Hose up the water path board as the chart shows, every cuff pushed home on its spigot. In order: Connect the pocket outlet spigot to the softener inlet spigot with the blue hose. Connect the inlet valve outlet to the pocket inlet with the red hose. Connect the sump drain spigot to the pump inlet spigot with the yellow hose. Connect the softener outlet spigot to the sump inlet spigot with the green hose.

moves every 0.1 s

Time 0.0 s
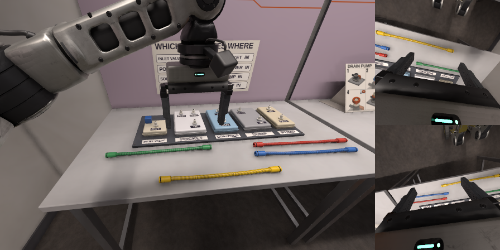C533 R585526290500600500401500487110e619501233 L502544315500600500401500487110e439514291 E493533

hold
E507506
E521518
E532527
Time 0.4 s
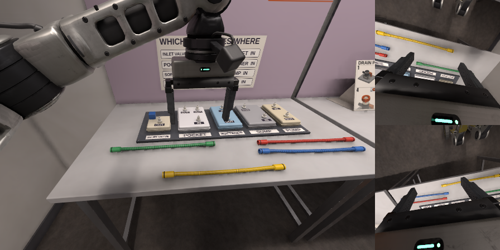C535 R588525286500600500400500492110e619500228 L506543315500600500400500492110e442513294 E495535

E528524
hold
hold
hold
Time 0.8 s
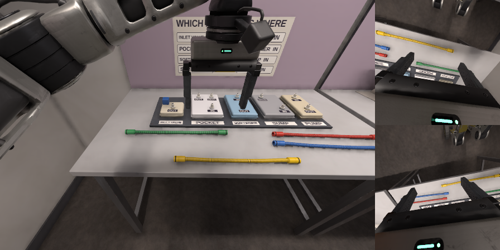C539 R592524279500600500400500500110e619498219 L514541315500600500400500500110e448511299 E500539

hold
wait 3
B500500497
B500500490
B500500481
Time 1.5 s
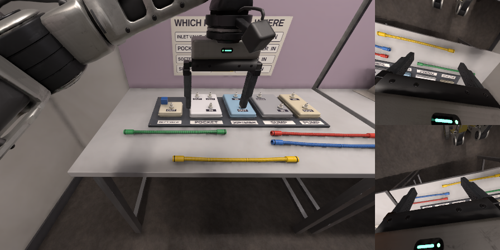C539 R593524279500600500400500500110e619498220 L514541315500600500400500500110e447511299 E500539

B500500472
L501500500 B500500464
R501500499 B500500457
B500500450
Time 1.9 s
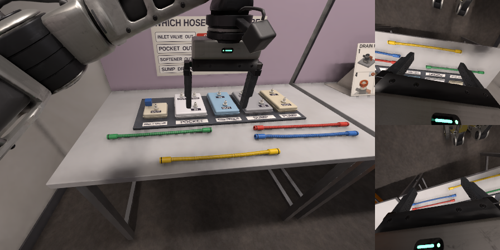C539 R593524279500600500400500500110e619498219 L514541315500600500400500500110e448511299 E500539

B500500443
B500500436
B500500431
L501500499 B500500427
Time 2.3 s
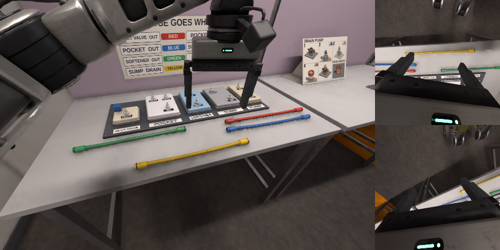C539 R593524279500600500400500500110e619498222 L514541315500600500400500500110e446511298 E500539

R500500499 B500500423
B500500420
B500500418
B500500417
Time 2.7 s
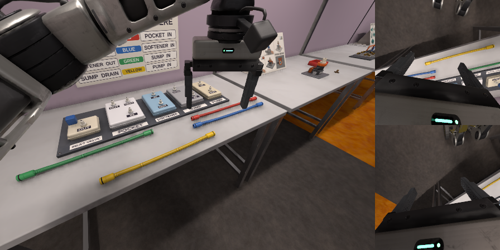C539 R593524279500600500400500500110e619499222 L514541315500600500400500500110e445511297 E500539

B500500417
B500500418
B500500419
B500500422
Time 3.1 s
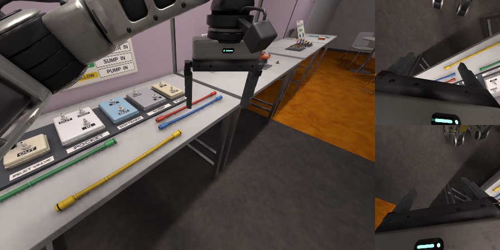C539 R593524279500600500400500500110e619499222 L514541315500600500400500500110e446511298 E500539

B500500425
B500500429
B500500434
B500500440
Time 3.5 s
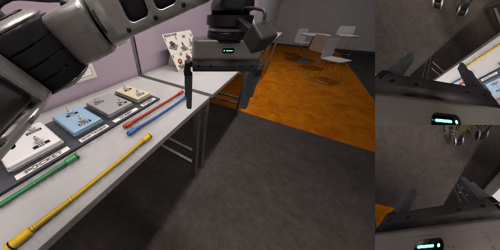C539 R593524279500600500400500500110e619499221 L514541315500600500400500500110e446511298 E500539

B500500447
R500500501 B500500454
L499500501 B500500461
B500500469
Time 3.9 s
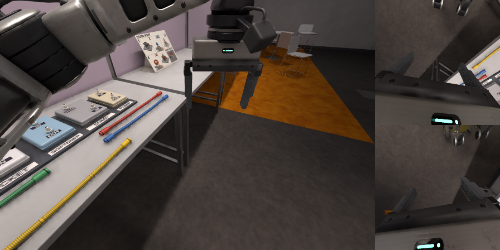C539 R593524279500600500400500500110e619498220 L514541315500600500400500500110e447511299 E500539

R499500500 B500500477
L499500500 B500500486
R499500501
B505500499
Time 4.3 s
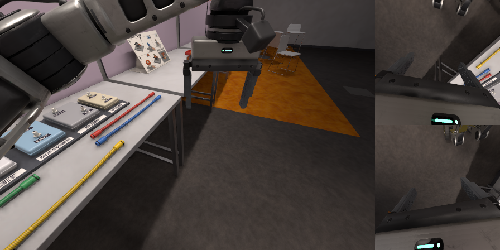C539 R592524279500600500400500500110e619498219 L514541315500600500400500500110e448511299 E500539

B515500500
B527500500
B537500501
B546500501
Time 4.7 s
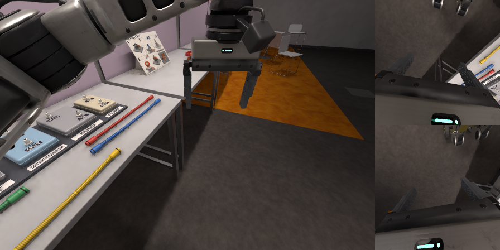C539 R592524279500600500400500500110e619498217 L514541315500600500400500500110e448511297 E500539

B553500501
B559500500
B564500501
B567500501
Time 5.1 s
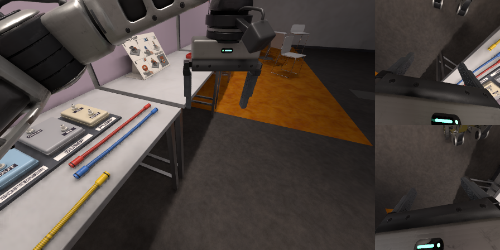C539 R592524279500600500400500500110e619498215 L514541315500600500400500500110e448511296 E500539

B568500501
B567500501
B564500501
B560500501
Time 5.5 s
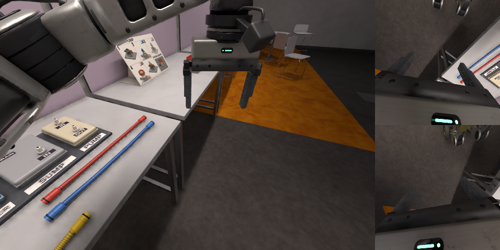C539 R592524279500600500400500500110e619498215 L514541315500600500400500500110e448511296 E500539

B554500500
B547500500
B538500501
B528500501
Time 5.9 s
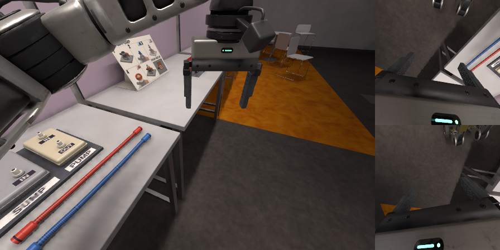C539 R592524279500600500400500500110e619498217 L514541315500600500400500500110e448511297 E500539

B517500500
B507500500
B501500505
B499500514
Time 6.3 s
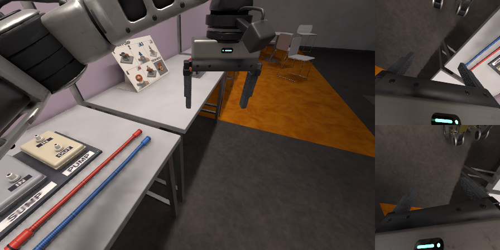C539 R592524279500600500400500500110e619498219 L514541315500600500400500500110e448511300 E500539

B500500524
R499500501 L499500501 B501500534
B501500543
L499500500 B500500551
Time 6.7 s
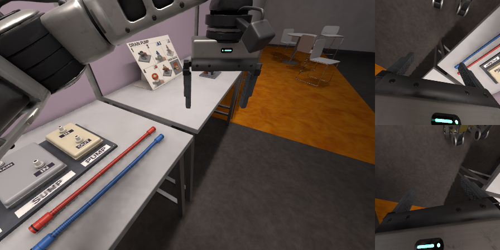C539 R592524279500600500400500500110e619498217 L513541315500600500400500500110e449511300 E500539

B500500559
R500500501 L499500500 B500500566
B500500571
B500500575
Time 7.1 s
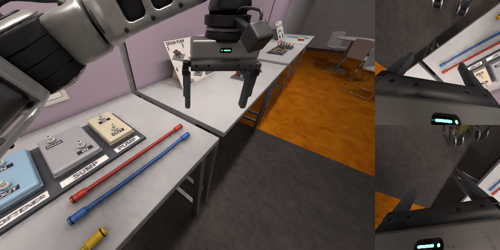C539 R592524280500600500400500500110e619498216 L513541315500600500400500500110e450511300 E500539

B500500579
B500500581
R499500500 B500500581
B500500580
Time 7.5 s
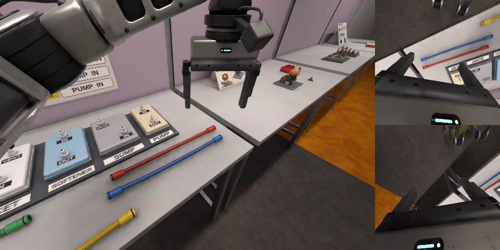C539 R592524280500600500400500500110e619498215 L513541315500600500400500500110e450511301 E500539

B500500579
B500500576
B500500571
B500500565
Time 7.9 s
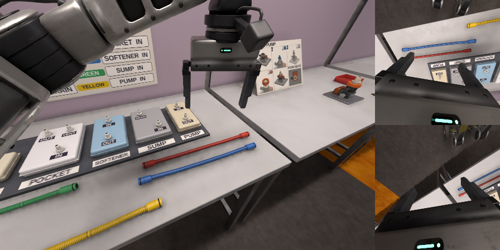C539 R592524280500600500400500500110e619497216 L513541315500600500400500500110e449511300 E500539

B500500559
B500500552
R501500499 B500500543
B500500534
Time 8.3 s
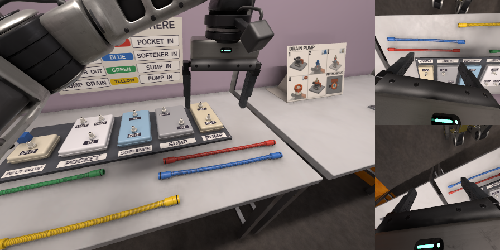C539 R592524280500600500400500500110e619498218 L513541315500600500400500500110e448511300 E500539

B500500524
L501500500 B500500514
hold
R501500499
